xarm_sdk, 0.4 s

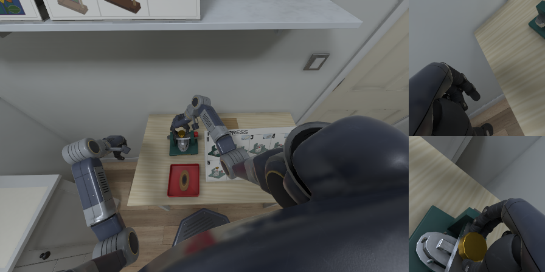R 560 -128 121, -1 0 -100, 42 91 -1, 34, tips 14 23 124, 24 71 125, 6 72 125, -10 41 64, -21 39 57. L 530 159 193, -1 10 -99, -92 40 5, 23, tips 15 -21 124, 15 -73 125, 6 -44 74, -10 -40 66, -21 -39 60. Base. Head -27 57. Camera 98 -33 789, 49 -25 -84, -46 -89 0
right.set_servo_cartesian([560.3, -127.7, 121.0, -179.7, -0.4, 154.9])
right.set_gripper_position(301)
right.move_thumb(14.4, 22.5, 123.9)
right.move_index(24.2, 71.4, 124.9)
right.move_middle(6.3, 71.7, 124.6)
right.move_ring(-9.7, 40.5, 63.6)
right.move_little(-21.4, 39.1, 57.3)
left.set_servo_cartesian([530.1, 158.6, 192.6, 177.0, 5.0, -113.7])
left.set_gripper_position(200)
left.move_thumb(15.5, -20.8, 124.0)
left.move_index(15.2, -73.2, 125.3)
left.move_middle(6.1, -43.6, 74.0)
left.move_ring(-9.7, -39.9, 65.8)
left.move_little(-21.1, -39.0, 59.5)
base.move(0.0, 0.0, 0.0)
head.move(-27.1, 56.6)

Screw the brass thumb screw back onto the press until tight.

right.set_servo_cartesian([559.8, -126.3, 121.6, -179.6, -0.2, 105.0])
right.set_gripper_position(163)
right.move_thumb(18.1, 52.1, 113.9)
right.move_index(22.2, 55.4, 120.9)
right.move_middle(5.3, 56.7, 119.6)
right.move_ring(-9.6, 40.5, 59.1)
right.move_little(-20.4, 40.1, 54.3)
left.set_servo_cartesian([529.5, 158.5, 192.9, 177.0, 5.0, -113.7])
left.set_gripper_position(197)
left.move_thumb(15.6, -20.7, 124.0)
left.move_index(15.1, -72.2, 125.3)
left.move_middle(6.0, -43.9, 73.7)
left.move_ring(-9.8, -39.8, 65.6)
left.move_little(-20.8, -39.0, 59.6)
base.move(0.1, 0.0, 0.0)
